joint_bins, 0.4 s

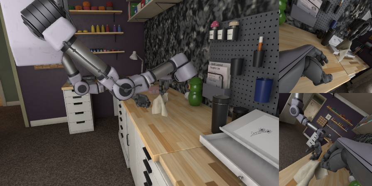R joints 38 -3 74 64 -105 -73, 561 -51 249, -4 43 -90, -12 89 43, 0, tips 15 37 125, 21 50 125, 5 49 125, -12 42 59, -27 39 53. L joints 14 6 80 73 -75 0, 501 88 135, -32 -86 -40, -94 32 7, 36, tips 15 -21 125, 23 -72 125, 5 -72 125, -11 -40 66, -27 -37 59. Torso joints 592. Base. Camera 76 -855 495, 38 89 -26, 91 -40 -4

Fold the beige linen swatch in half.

141 129 113 129 129 126 0 128 128 128 128 128 128 128 128 128 128 128 128 128 128 128 147 118 90 139 139 145 96 128 128 128 128 128 128 128 128 128 128 128 128 128 128 128 128 128 128 128
